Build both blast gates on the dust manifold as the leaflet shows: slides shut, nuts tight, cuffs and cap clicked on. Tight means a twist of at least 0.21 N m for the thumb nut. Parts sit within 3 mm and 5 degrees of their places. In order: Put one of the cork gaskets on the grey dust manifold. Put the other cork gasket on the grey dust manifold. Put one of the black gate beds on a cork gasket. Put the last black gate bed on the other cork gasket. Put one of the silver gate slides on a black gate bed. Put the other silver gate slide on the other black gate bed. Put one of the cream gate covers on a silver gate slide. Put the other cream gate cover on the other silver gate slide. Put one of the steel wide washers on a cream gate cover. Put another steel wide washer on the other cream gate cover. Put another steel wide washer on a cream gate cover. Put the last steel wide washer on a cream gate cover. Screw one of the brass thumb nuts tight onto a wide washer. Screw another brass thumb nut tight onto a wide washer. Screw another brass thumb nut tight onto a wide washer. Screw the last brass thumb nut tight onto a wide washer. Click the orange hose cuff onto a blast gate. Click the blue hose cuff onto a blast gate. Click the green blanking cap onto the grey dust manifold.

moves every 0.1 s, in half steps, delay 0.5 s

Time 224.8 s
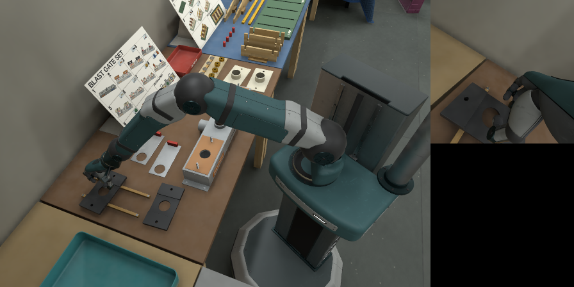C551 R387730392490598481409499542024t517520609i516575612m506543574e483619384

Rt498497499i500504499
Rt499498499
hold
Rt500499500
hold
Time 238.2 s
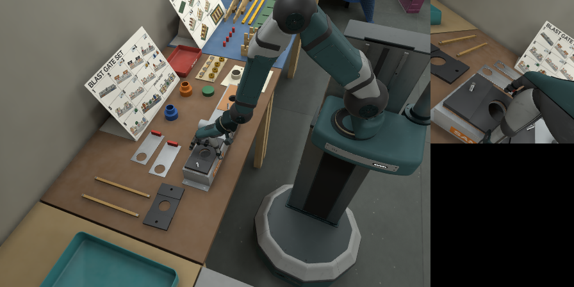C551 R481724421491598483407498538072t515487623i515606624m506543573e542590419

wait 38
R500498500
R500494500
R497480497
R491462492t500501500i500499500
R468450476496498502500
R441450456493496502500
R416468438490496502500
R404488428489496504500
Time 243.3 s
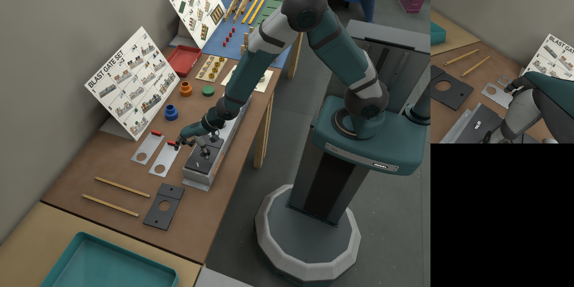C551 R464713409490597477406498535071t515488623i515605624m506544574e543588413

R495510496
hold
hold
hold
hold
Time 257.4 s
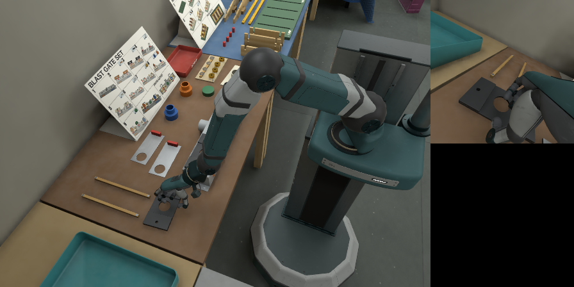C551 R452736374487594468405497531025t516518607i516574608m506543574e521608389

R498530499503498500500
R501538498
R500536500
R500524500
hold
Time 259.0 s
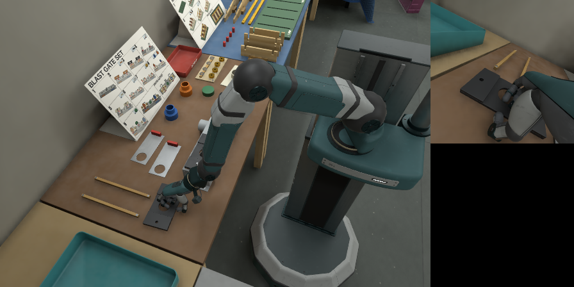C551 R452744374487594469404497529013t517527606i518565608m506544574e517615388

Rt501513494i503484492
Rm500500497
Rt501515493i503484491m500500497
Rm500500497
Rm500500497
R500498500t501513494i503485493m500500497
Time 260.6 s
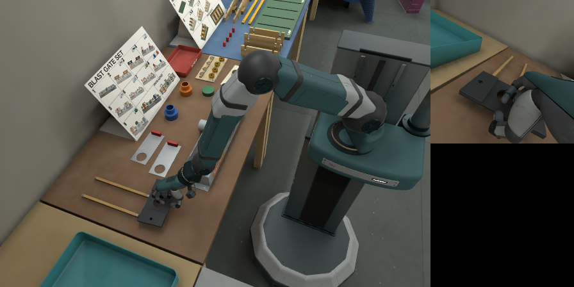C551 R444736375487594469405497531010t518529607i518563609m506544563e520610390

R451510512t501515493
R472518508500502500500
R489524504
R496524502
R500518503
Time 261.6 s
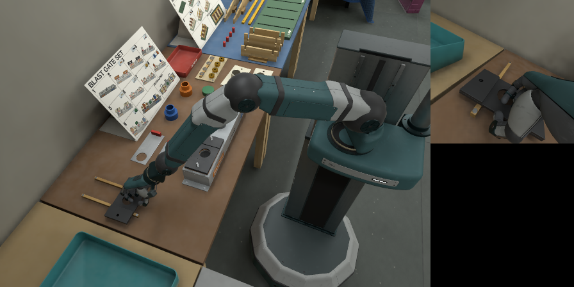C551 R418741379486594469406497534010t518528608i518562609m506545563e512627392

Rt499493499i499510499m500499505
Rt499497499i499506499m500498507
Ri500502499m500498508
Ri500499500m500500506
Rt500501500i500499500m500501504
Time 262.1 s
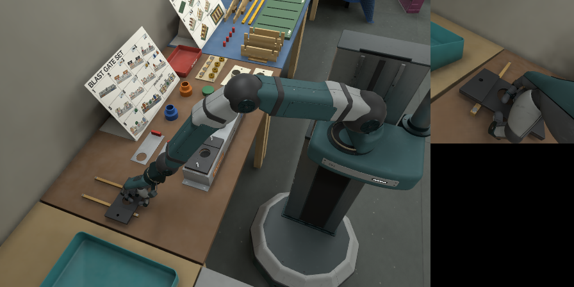C551 R419741379486594469406497534013t518527608i518565609m506545563e512627392

Rm500501503
hold
hold
R500482500t500498500i500502500
R497462500t499495500i499506500
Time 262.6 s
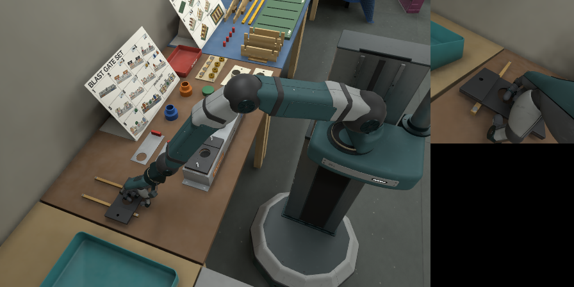C551 R419742379486594469406497534020t517523607i517571608m506543573e512627392

R484444507501500498500t498488508i498512510
R472442515503500497500t499493506i499506504
R463454519504500495500t499492508i499509510
R467474517t500488511i500512511
R480490512t501486510
R493498505501500498500i501508504
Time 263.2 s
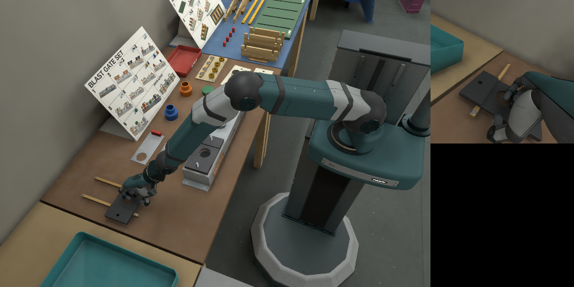C551 R418736379486594469406497534025t516520607i516575609m506544574e513623392

Rt502495502
Rt501498501
Rt499499500
Rt498498500i500501500
Rt499496499i500504499
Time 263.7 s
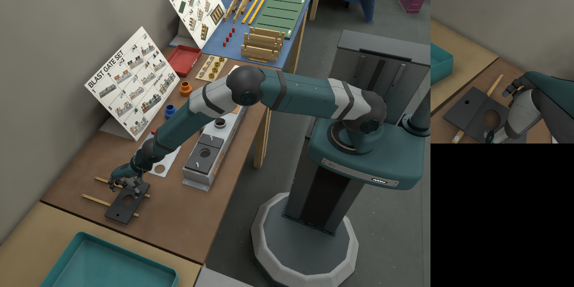C551 R411728383488595471406499534053t516501623i515593625m506544574e513623394

Rt500493499i500507498
Rt500492499i500508498
Rt500494499
hold
hold
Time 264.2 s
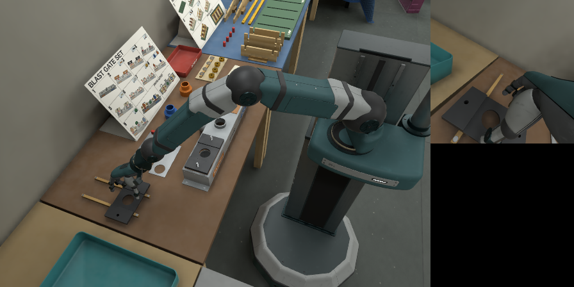C551 R411728383489595471406499534060t515496624i515598626m506544574e513623394

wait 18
R500514500499502502500
R498528499497502500500
R498536499497502500500
R498534499
R501532498
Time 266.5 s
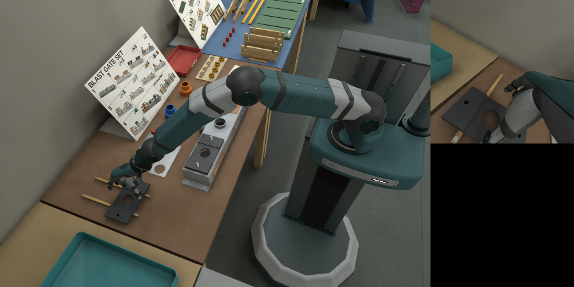C551 R411728383489595471406499534072t515488623i515606624m506544574e513623394

R501528498
R500516500
hold
hold
Rt500510501i500490502
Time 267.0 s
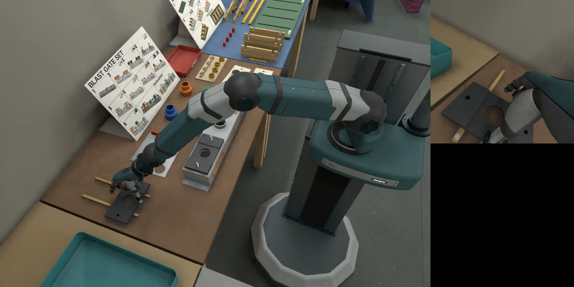C551 R411735383488595470407499536072t515488623i515606624m506544574e512628394

Ri500489502
Rt500508501i500491501
Rt500502501i500498501
Rt500509502i500492502m500500499
Rt500517502i500484502m500500497
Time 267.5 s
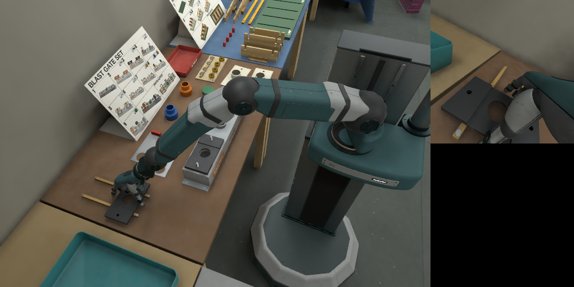C551 R411738383488595470407499536068t516491624i515603624m506544574e511631394

Rt501522501i501480501
Rm500500497
Rm500500497
Rt500520501m500500497
Ri500480502m500500497
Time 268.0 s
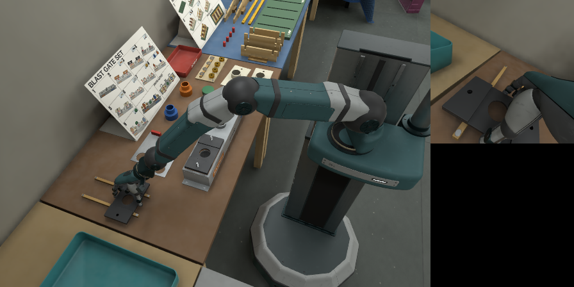C551 R411738383488595470407499536059t515496625i515597626m506544573e511631394

R500496500
R500480500m500500497
R503462503
R515450507m500500497
R533444514500502500500
R555436522500504500500
R575432529500504500500m500501498
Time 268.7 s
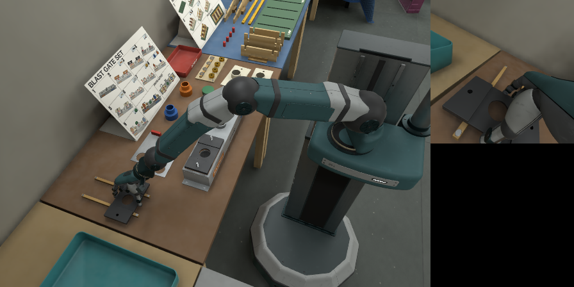C551 R411738383488595470407499536058t515497625i515597626m506544567e511630394

R584430531500504500500
R581434531500506497500
R565448525500504497500
R546464517
R524482509501502498500
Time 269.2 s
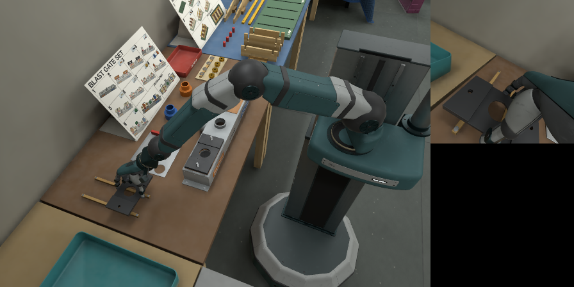C551 R419724386487595470407499537058t515497625i515597626m506544564e519611396

hold
R502500501
hold
hold
R501498498500500500500 B495500501
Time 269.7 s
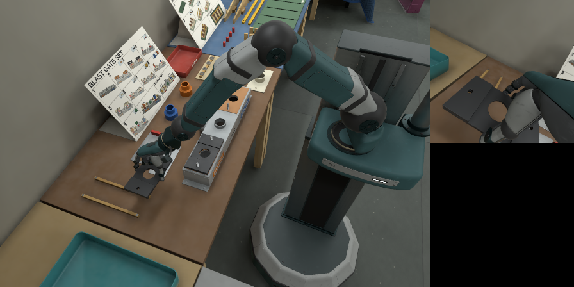C551 R436711392486595471409499541058t515497625i515597626m506545562e530596398

B487500502
B478500501
R502498504 B469500499
B460500499
B452501500
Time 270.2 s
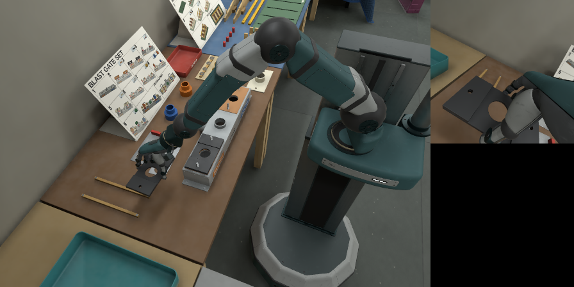C551 R437710393486595471409499541058t515497625i515597626m506545562e530596398

B445501502
B439501504
B435500507
B432500508
B429500508
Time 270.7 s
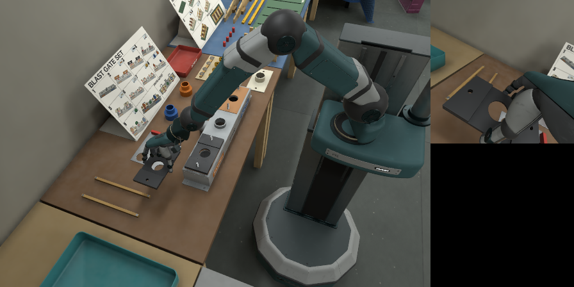C551 R443711403487595471408499539058t515497625i515597626m506545562e537596413

B427500508
B429500509
B431500509
B433500509
B437500508
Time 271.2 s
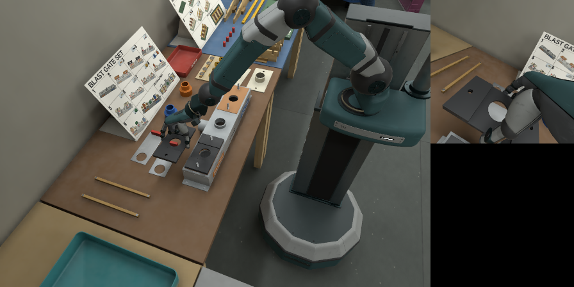C551 R457710430487595470407499537058t515497625i515597626m506545562e552596443

B443500508
B449500507
B457500506
B464500505
B473500504
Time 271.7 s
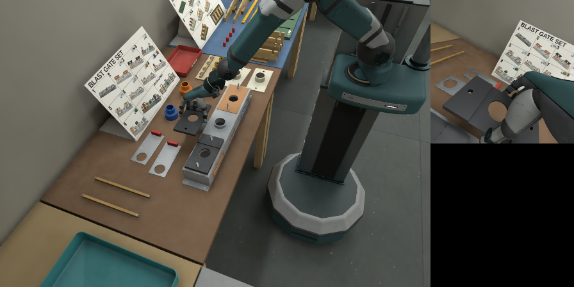C551 R472710460488595470406499534058t515497625i515597626m506545562e565596475

B482500503
B492501501
hold
hold
hold
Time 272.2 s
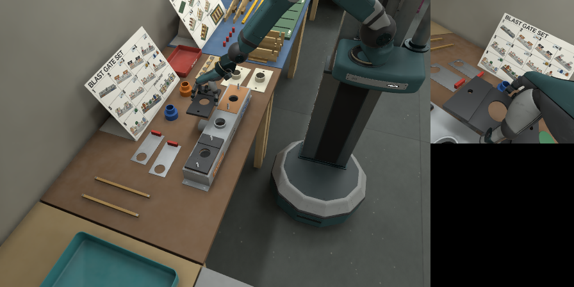C551 R480710477489595470405499532058t515497625i515597626m506545562e572596491

hold
hold
hold
R518498510 B500500500
R539498522503502500500
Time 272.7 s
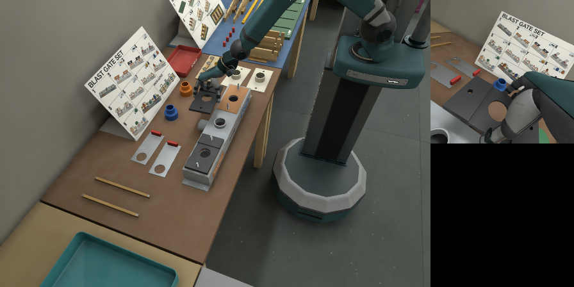C551 R482710481489595470405499532058t515497625i515597626m506545562e574596495

R567496535
R585496545503504500500
R594498550503504500500
R588502547504504498500
R567510535504504498500
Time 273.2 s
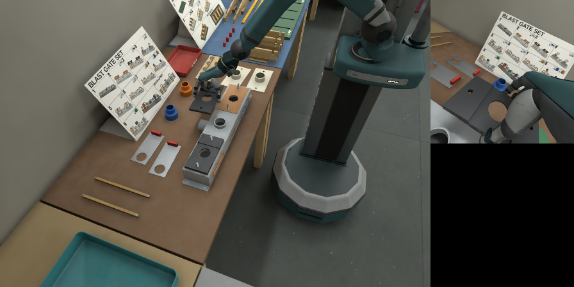C551 R484710482489595470405499532058t515497625i515597626m506545562e576594496

R542516522
R518512510
R505504504
hold
hold
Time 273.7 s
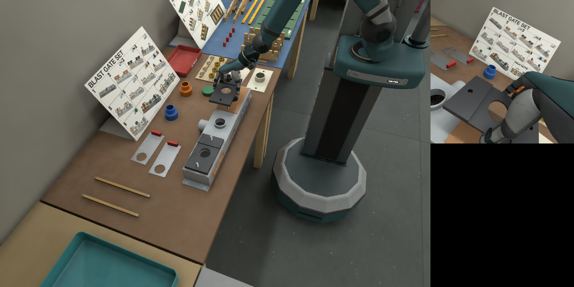C551 R506710494488596473407498535058t515497625i515597626m506545562e585585501

R502508501
R502516501
R500518503
R499512502
R500506500
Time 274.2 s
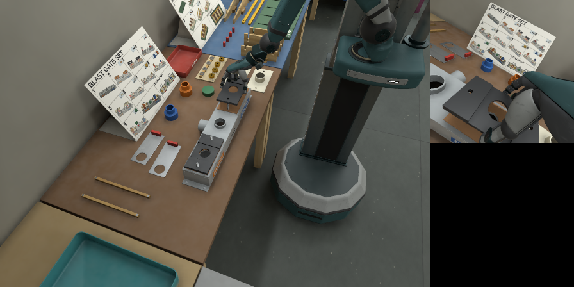C551 R510712495488596474407498536058t515497625i515597626m506545562e585585501

hold
Rt499519501i502480501
hold
hold
R500500500
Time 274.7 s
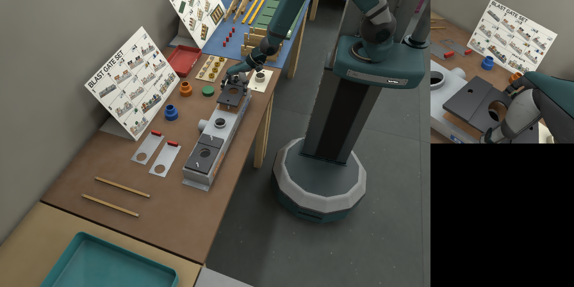C551 R510716496488596474407498536058t515497625i515597626m506545562e582588501

R500504500
R500506500t502520502
R500508500
R500510500
R500510500
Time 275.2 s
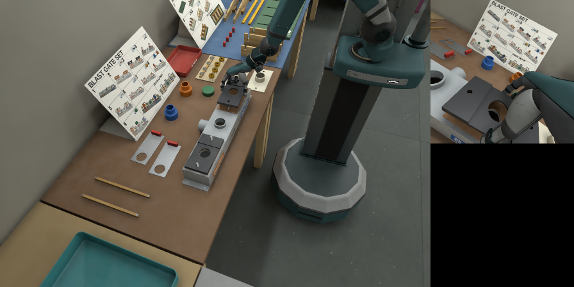C551 R510716496488596474407498536058t514497624i516596626m506545562e582588501

R500506500
hold
hold
R500498500t502521501i499481502
R500496500
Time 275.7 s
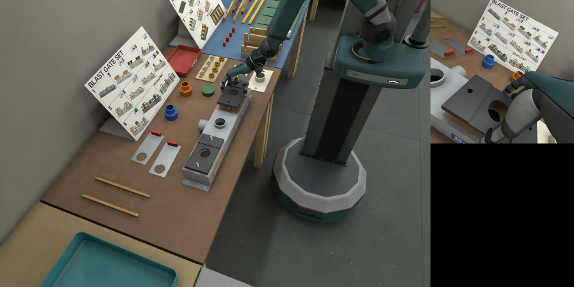C551 R510718496488596474407498536059t514497625i516596626m506545562e580589501

R499494502498502493500
R499494502497504487500
hold
R499498502
hold
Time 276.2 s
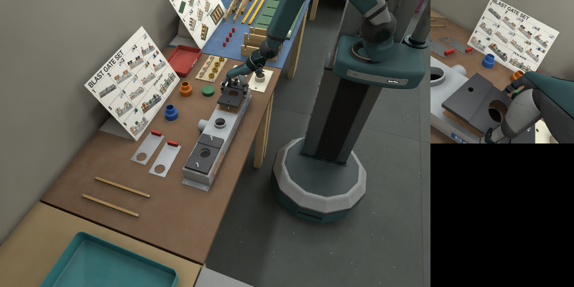C551 R510719496488596474407498536059t515497625i516596626m506545562e580589501

hold
hold
R500502500500500503500
R500504500502498507500
R502508501
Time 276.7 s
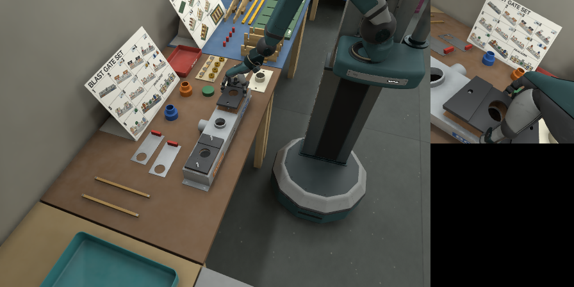C551 R510718496493596473407504538058t515498625i514597626m506545562e581589501

R502508501500500503500
hold
R500502500
hold
hold
R500508500
